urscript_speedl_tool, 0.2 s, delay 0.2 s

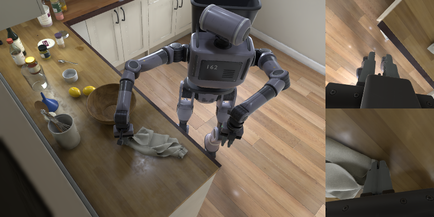R -171 1154 698, -1 100 0, -99 -1 -12, 3. L 337 1068 641, -8 99 -12, -98 -5 21, 20. Camera 1193, 2 78 62, 100 -2 0

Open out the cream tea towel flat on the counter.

speedl(in_tool([0.000, 0.000, 0.000, 0.00, 0.00, 0.00]), a=5) # right
rq_move(174) # right
speedl(in_tool([0.000, 0.000, 0.000, 0.00, 0.00, 0.00]), a=5) # left
rq_move(201) # left
